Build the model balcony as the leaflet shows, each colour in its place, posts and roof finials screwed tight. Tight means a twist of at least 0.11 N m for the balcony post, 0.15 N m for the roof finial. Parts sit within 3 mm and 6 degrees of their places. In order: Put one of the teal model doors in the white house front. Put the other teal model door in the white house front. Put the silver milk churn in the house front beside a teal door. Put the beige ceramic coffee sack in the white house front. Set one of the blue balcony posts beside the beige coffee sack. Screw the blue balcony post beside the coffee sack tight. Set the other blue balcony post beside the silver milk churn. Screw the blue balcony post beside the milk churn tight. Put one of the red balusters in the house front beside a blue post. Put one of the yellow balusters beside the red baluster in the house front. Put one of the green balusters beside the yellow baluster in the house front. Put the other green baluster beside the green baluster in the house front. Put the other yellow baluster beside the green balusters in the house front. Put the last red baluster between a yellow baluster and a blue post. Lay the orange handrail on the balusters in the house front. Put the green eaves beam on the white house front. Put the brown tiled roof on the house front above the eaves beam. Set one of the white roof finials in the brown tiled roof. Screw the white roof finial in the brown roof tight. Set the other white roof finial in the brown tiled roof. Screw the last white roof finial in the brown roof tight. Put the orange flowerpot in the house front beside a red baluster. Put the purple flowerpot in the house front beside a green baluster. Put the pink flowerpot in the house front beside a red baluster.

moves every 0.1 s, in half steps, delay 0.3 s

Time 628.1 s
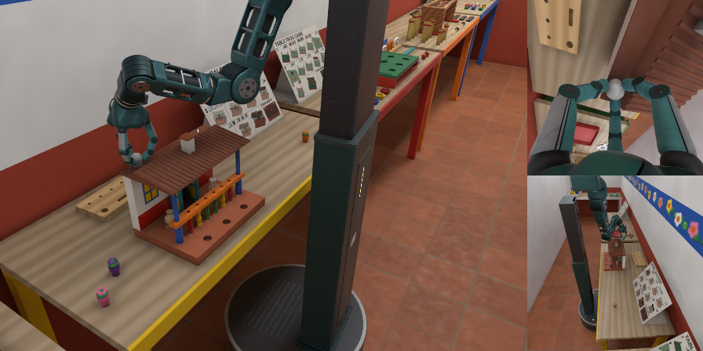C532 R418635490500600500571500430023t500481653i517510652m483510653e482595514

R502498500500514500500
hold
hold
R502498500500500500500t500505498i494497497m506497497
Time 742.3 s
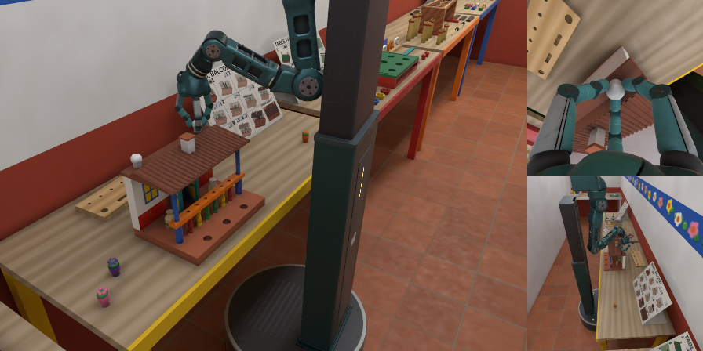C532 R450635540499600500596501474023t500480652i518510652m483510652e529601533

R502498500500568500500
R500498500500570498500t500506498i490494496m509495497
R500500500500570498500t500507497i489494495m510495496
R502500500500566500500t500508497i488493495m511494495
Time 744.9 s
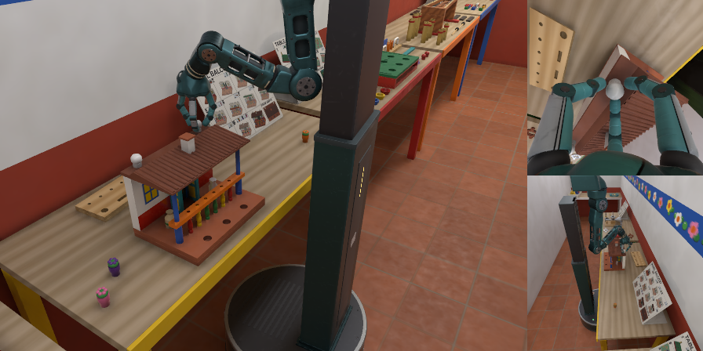C532 R450635540500600500590500455033t500475652i522512653m479512653e526601535

hold
R502500500500500500500t500503500i497498500m503498500
Rt500505500i495497500m505497500
Ri495497500
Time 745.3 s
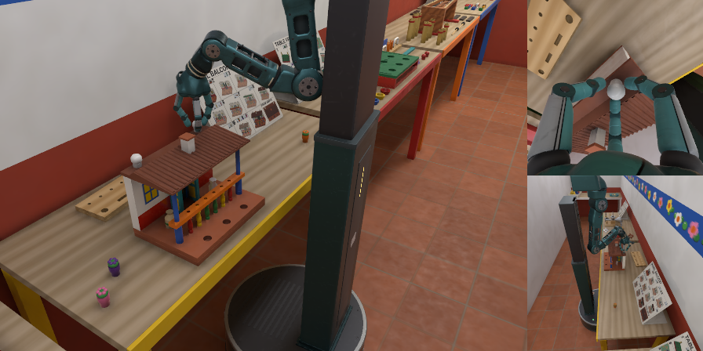C532 R450635540499600500597501474033t500475652i522512653m479512653e529601533

Rt500505500i497498499m505497500
Rt500501500m502499499
Rt500504498i493496496m506497497
Rt500507497i488493495m510494495
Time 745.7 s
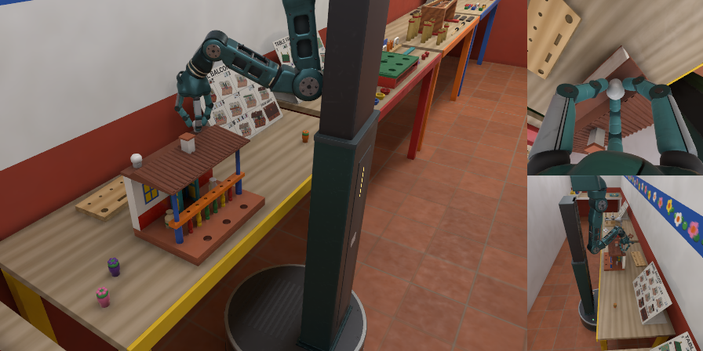C532 R450635540499600500597501474026t500479652i519511653m482510653e529601533

Rt500506498i490494496m509495496
R500500500500502500500t500505498
R500500500500518500500
R500500500500536500500
R500500500500552500500
R500500500500562498500
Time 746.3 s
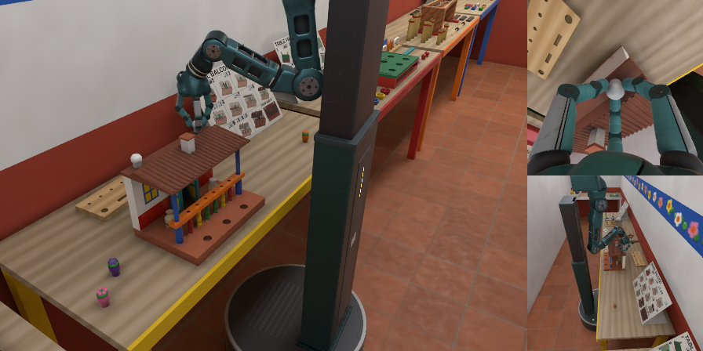C532 R450635540499600500597501474023t500480652i518510653m483510653e529601533

R500500500500568498500
R500500500500570500500
R500500500500570500500
R500500500500566500500t500507497i490494495m510494495
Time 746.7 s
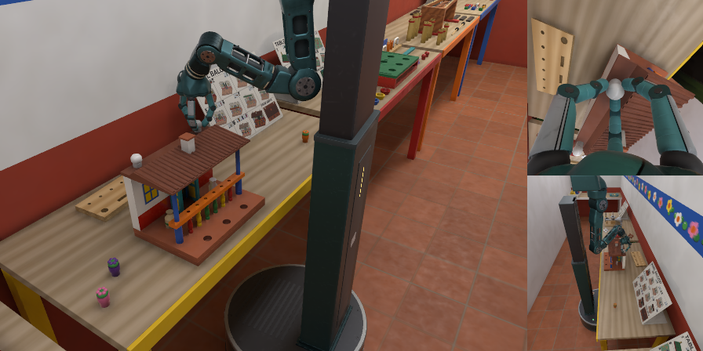C532 R450635540500600500581500441023t500480652i518510653m483510653e526602535

R500498498500556500500t500508496i489493494m511494494
R500498498500544498500t500506497i491495496m508495496
R500498498500526498500
R500498498i492495496
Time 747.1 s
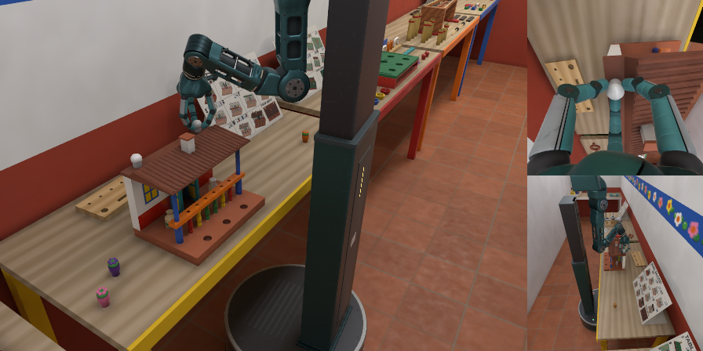C532 R450635540499600500541500409023t500480652i518510653m483510653e518602535

Ri491495496
Rt500507497i490494495m509494495
Rt500506497i492495496m508495496
Rt500502499i497498499m503498499
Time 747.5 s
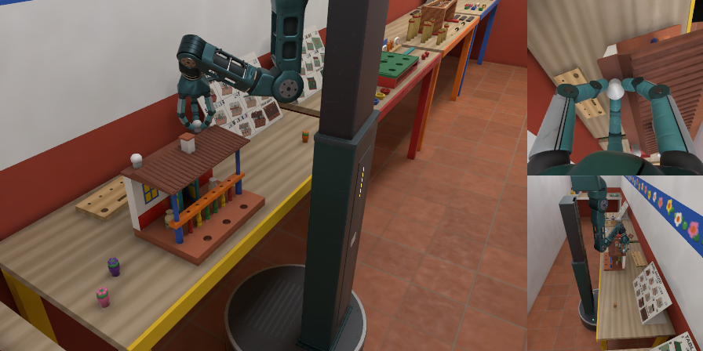C532 R450635540500600500521500402023t500480652i518510653m483510652e514603534

Rt500499500i501500500m499500500
Rt500499500i501501500m499501500
Rt500498500i502501500m498501500
Rt500498500i502501500m498501500
Rt500498500i502501500m498501500
Ri502501500m498501500
Rm498501500
hold
R500500500500496500500i500500499
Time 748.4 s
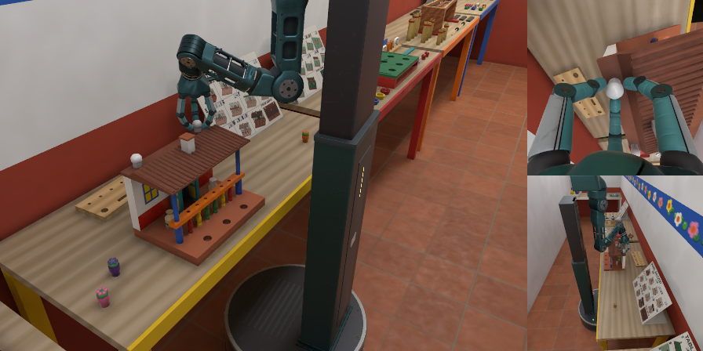C532 R450635540500600500521500402031t500475652i521512653m480512653e514603534

R500500500500476500500
R500500500500454500500
R500500500500432500500
R502500502500418500500
R502500502500412502500
